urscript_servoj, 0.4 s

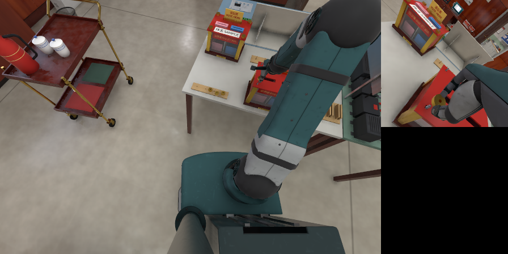R joints 22 34 113 -5 -2, 581 -195 1042, -1 -2 -100, 94 -35 0, 11, tips 16 28 124, 15 64 125, 7 45 63. Torso joints 788. Base. Head 0 66. Camera 0 173 1716, 41 0 -91, 0 -100 0
servoj([0.3828, 0.5975, 1.9803, -0.0805, -0.0355])
rq_move(226)
set_thumb([0.016, 0.028, 0.124])
set_index([0.015, 0.064, 0.125])
set_middle([0.007, 0.045, 0.063])
set_torso([0.788])
set_base([0.000, 0.000, 0.0000])
set_head([-0.0014, 1.1508])

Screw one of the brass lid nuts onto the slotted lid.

servoj([0.3872, 0.6157, 1.9928, -0.1232, 0.0346])
rq_move(255)
set_thumb([0.016, 0.044, 0.119])
set_index([0.017, 0.049, 0.120])
set_base([0.000, 0.000, -0.0001])
